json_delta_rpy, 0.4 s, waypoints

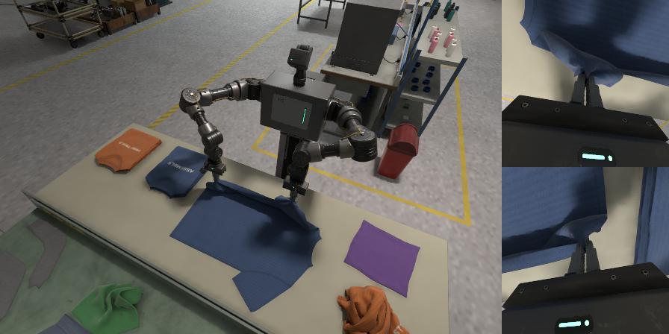R 502 -265 904, 1 0 -100, -1 -100 0, 6. L 496 177 982, 0 0 -100, -1 -100 0, 5. Base. Camera 1304 328 2016, -63 -30 -72, -44 90 2

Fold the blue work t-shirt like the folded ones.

{"right": {"position": {"x": 3.8, "y": -0.1, "z": -1.2}, "rotation": {"roll": 0.0, "pitch": 1.0, "yaw": 0.0}, "grip": 0.07}, "left": {"position": {"x": 11.1, "y": 0.0, "z": -1.6}, "rotation": {"roll": 0.0, "pitch": 0.0, "yaw": -2.0}, "grip": 0.06}}
